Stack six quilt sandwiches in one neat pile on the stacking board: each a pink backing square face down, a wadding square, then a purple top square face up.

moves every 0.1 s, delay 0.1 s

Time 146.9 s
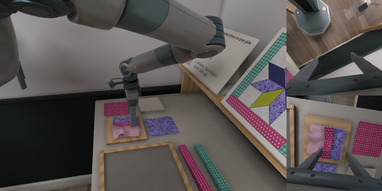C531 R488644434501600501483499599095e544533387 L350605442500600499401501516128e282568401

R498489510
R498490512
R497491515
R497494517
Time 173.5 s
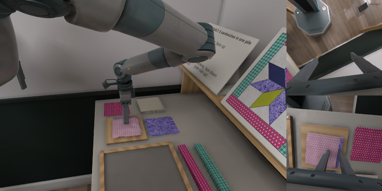C531 R481647434501600497488503599036e540538390 L349605442500600499401501516128e282567401

hold
hold
hold
R500501499500500500496
hold
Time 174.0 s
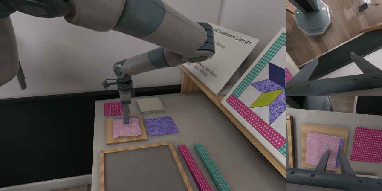C531 R481647434501600497488503599035e540538390 L349605442500600499401501516128e282567401

R500501499500500500496
hold
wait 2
R500498499
R500495499
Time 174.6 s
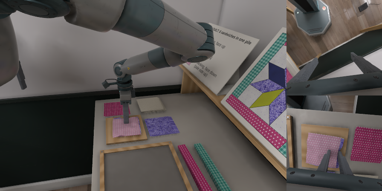C531 R481647434501600497488503599029e540538390 L349605442500600499401501516128e282567401

R500488499
R500479499
R500477499
R500483499
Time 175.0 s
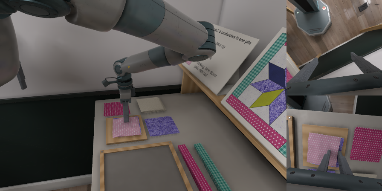C531 R481643434501600497488503599029e541536390 L350605442500600499401501516128e282567401

hold
hold
hold
hold
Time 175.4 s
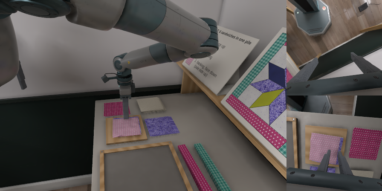C531 R481640434501600497488503599029e542535390 L350605442500600499401501516128e282567401

R500503491502500500522
R500508483503500500526
R500514481503500500500
R500516486503500500500
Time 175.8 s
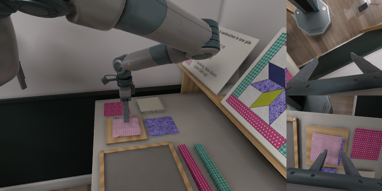C531 R481642431501600499488501599055e543536387 L350605442500600499401501516128e282567401

R499513493
hold
hold
hold
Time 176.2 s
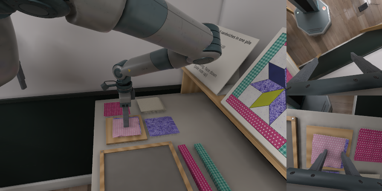C531 R481645429501600500488500599055e543538386 L350605442500600499401501516128e282567401

hold
R500499498
hold
R501500498
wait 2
R501500499
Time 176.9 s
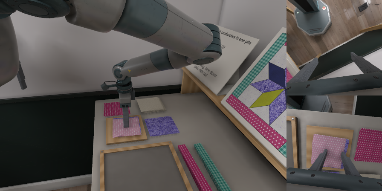C531 R481646429501600500488500599055e543538386 L350605442500600499401501516128e282567401

R501500499
hold
R500500499
R500500499
hold
R500500499
hold
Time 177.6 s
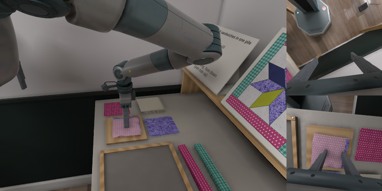C531 R481646429501600500488500599055e543538386 L350605442500600499401501516128e282567401

R500501499
hold
R500501500
R500499499
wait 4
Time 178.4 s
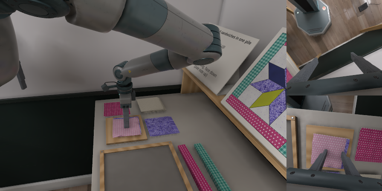C531 R481646429501600500488500599055e543539386 L350605442500600499401501516128e282567401

hold
R500499500500500500494
R500500501
R499500502500500500497
R499500502500500500493
R499499502
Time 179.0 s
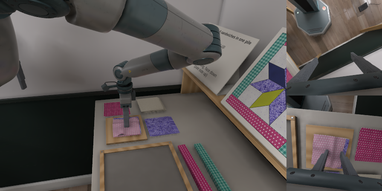C531 R481646429500600500488500599042e543539386 L350605442500600499401501516128e282567401

R500500502
hold
hold
hold
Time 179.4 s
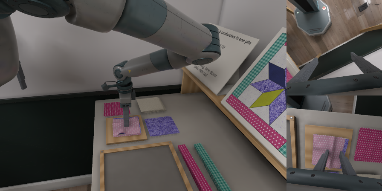C531 R481646430501600500488500599042e542539386 L350605442500600499401501516128e282567401

R500499500500500500505
R500499500500500500504
R500500500501500500500
R500500501501500500504
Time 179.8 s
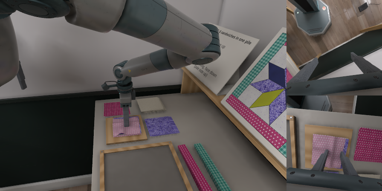C531 R481646430500600500488500599046e542539386 L350605442500600499401501516128e282567401

hold
R499499501500500500503
R499499501
R499499502500500500504
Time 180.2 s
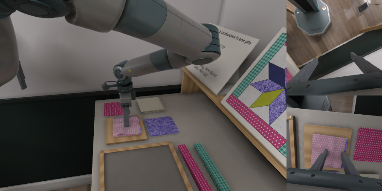C531 R481646431500600500488500599053e542539387 L350605442500600499401501516128e282567401

hold
R500499502
hold
R500498500
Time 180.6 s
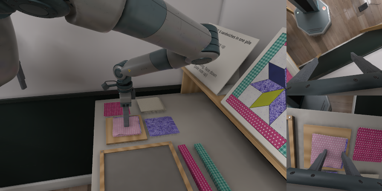C531 R481646431500600500488500599057e542539387 L350605442500600499401501516128e282567401

R500495499
R500490499
R500483499
R500479500
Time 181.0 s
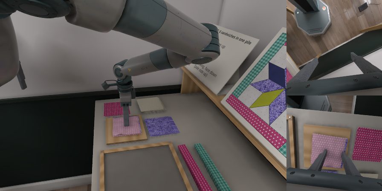C531 R481645431500600501488500599057e543538387 L350605442500600499401501516128e282567401

R501483500
R500489499
hold
R500498499
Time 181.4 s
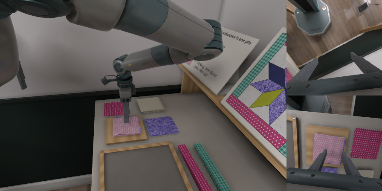C531 R481640432500600501488499599057e544536387 L350605442500600499401501516128e282567401

hold
hold
R506497507500498500503
R512495516500497499500
R520492526501495499496
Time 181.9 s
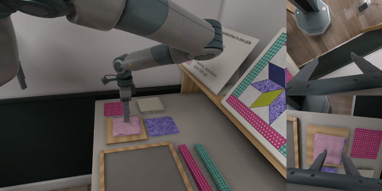C531 R482639432500600500487500599060e544535387 L350605442500600499401501516128e282567401

R524492531501494500495
R528493534500494500500
R531495536500495500500
R535497539
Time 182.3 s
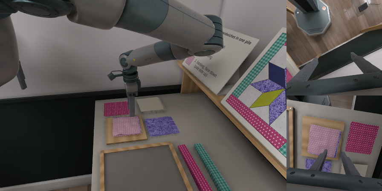C531 R489638442501600501481500598055e544532389 L350605442500600499401501516128e282567401

R539499540
R544503541
R546507541
R542511536
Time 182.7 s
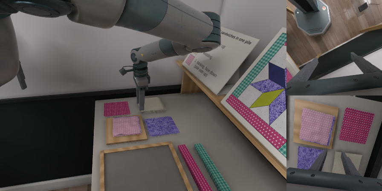C531 R501638455501600500479500598055e542531392 L350605442500600499401501516128e282567401

R535514529
R524518519
R513519511
R506514504
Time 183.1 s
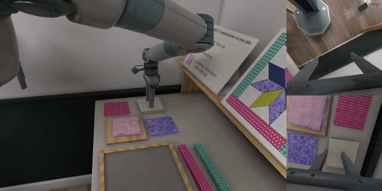C531 R512643465500600500479500598055e538534395 L350605442500600499401501516128e282567401

R502508501
R500502500
hold
hold
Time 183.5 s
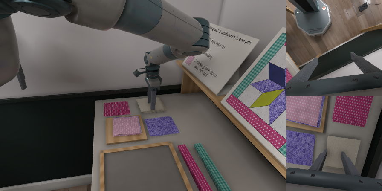C531 R513646465501600501479499598055e537535395 L350605442500600499401501516128e282567401

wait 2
R500499500
R500500500
R500500501
hold
R500500500
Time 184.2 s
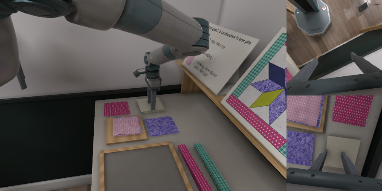C531 R513646466501600501479499598055e537535396 L350605442500600499401501516128e282567401

hold
R499500499
hold
R500500499
R500500499
hold
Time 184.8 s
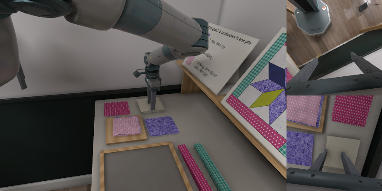C531 R513647466501600501479499598055e537536396 L350605442500600499401501516128e282567401

R499500498
R500500498
hold
R500500499
R500501499
hold
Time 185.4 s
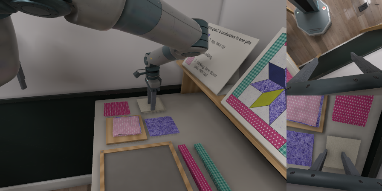C531 R513647466501600501479499598055e537536396 L350605442500600499401501516128e282567401

R499501499
R500499499
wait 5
R499499499500500500490
hold
hold
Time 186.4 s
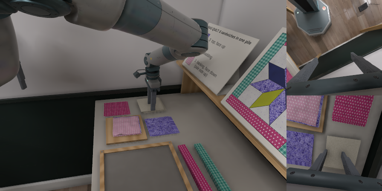C531 R513647466501600501479499598045e537536396 L350605442500600499401501516128e282567401

hold
R499500499500499500490
R499500499500499500490
R500499499500500500503
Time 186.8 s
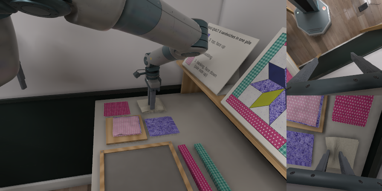C531 R513647466501600501479499598035e536536396 L350605442500600499401501516128e282567401

R500499499
R500499499500500500490
hold
hold
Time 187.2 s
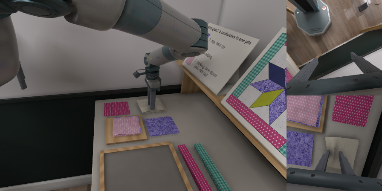C531 R513647466501600501479499598028e536536396 L350605442500600499401501516128e282567401

hold
R500499499500500500490
R500499499500500500490
hold
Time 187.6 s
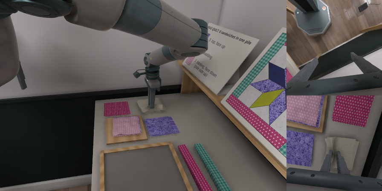C531 R513647466501600501479500598018e536536396 L350605442500600499401501516128e282567401

hold
R499500499500500500491
hold
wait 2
R500499499500500500495
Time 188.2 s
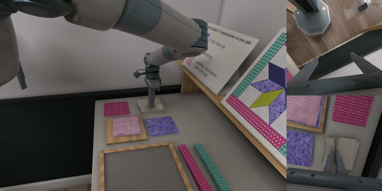C531 R513647466501600501479500598008e536536396 L350605442500600499401501516128e282567401

hold
hold
hold
R500491499
R500482500
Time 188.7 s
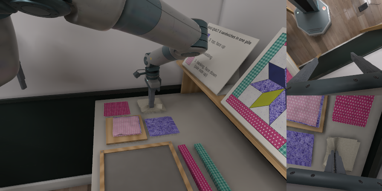C531 R513647466501600500479500598004e536536396 L350605442500600499401501516128e282567401

R500471501
R499464502
R499460503
R499458504
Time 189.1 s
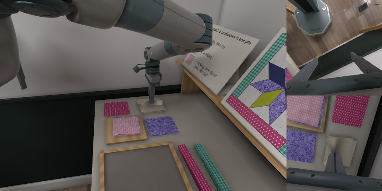C531 R513637466501600501479499598004e540531395 L350604442500600499401501516128e282567401

R499458507
R498460509
R497464511
R497469510
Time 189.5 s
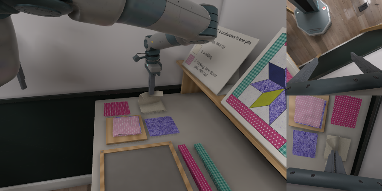C531 R512625469501600501479499598004e542525395 L350605442500600499401501516128e282567401

R497478507
hold
hold
hold
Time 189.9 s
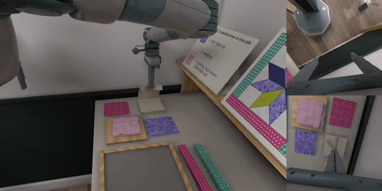C531 R512620471501600501479500598004e541522397 L350605442500600499401501516128e282567401

hold
hold
hold
hold
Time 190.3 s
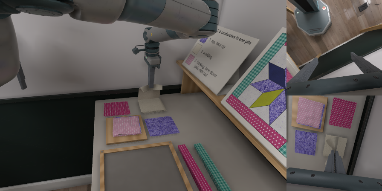C531 R512620471501600501479500598004e541522397 L350605442500600499401501516128e282567401

hold
hold
hold
hold
